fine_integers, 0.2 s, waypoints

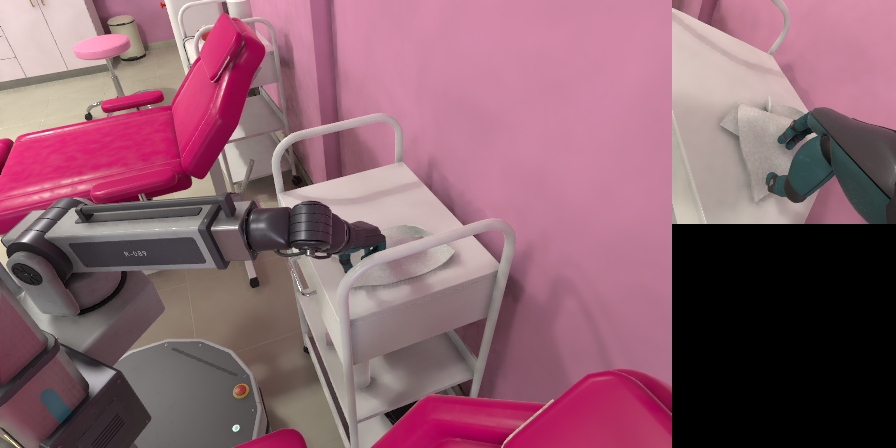R 311 -524 798, 9 -10 -99, 96 -25 11, 44, tips 15 18 122, 24 77 123, 6 78 123, -9 32 79, -18 32 70. Camera -300 -795 1453, 68 36 -63, 42 -90 -7
31147,-52379,79759,23794,18406,178,4439,1474,1810,12218,2359,7735,12297,611,7764,12297,-878,3173,7859,-1798,3200,7002

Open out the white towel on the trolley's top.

31193,-52336,79433,23793,18411,168,5015,1476,1492,12186,2342,7993,12256,606,8029,12262,-911,3131,7744,-1738,3253,7102
